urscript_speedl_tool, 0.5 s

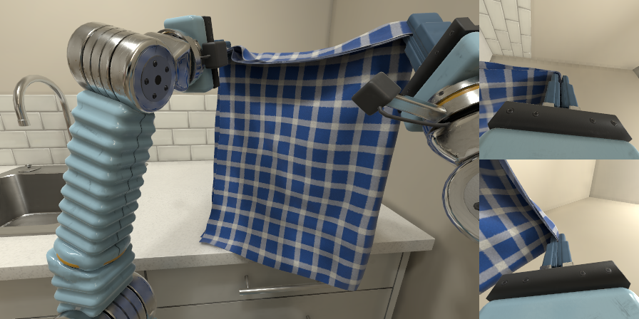R 217 -78 282, 11 -67 73, -9 -74 -67, 3. L -32 -81 424, 36 -25 90, -9 -97 -23, 7. Camera 1201, 0 29 96, 100 0 0

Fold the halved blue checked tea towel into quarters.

speedl(in_tool([0.003, -0.036, 0.017, 0.04, 0.00, 0.00]), a=5) # right
rq_move(255) # right
speedl(in_tool([0.011, -0.035, 0.045, 0.03, -0.03, -0.02]), a=5) # left
rq_move(237) # left
